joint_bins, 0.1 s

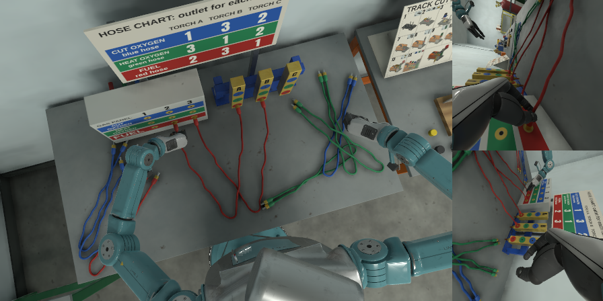R joints 37 105 -34 127 89 -29 -42, 447 -392 254, 57 -30 -76, 46 89 0, 10, tips 15 29 124, 15 65 125, 7 44 74. L joints 53 39 -49 84 83 -54 -84, 589 176 83, 57 -6 -82, 10 100 0, 0, tips 14 -38 125, 16 -56 127, 7 -44 67. Torso joints 349. Base. Camera 265 85 1274, 18 -5 -98, -26 -96 0

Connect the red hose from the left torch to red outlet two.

128 128 128 128 128 128 128 27 128 128 128 128 128 128 128 128 128 127 129 128 130 127 128 129 0 128 128 128 128 128 128 128 128 128 128 128 128 128
